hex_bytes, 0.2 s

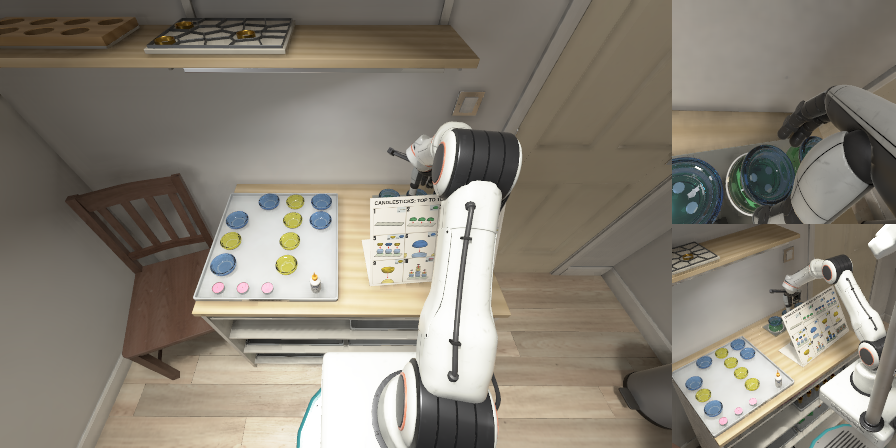R 326 733 772, 0 100 0, 65 1 76, 96, tips 21 7 176, 34 125 178, 9 125 178, -14 57 94, -30 56 85. Base. Head 0 50. Camera 828, 0 77 64, 100 0 0

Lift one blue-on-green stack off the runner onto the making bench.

8087F887E8008008004B2800800800800800800800800800800800800800800800800800800800800
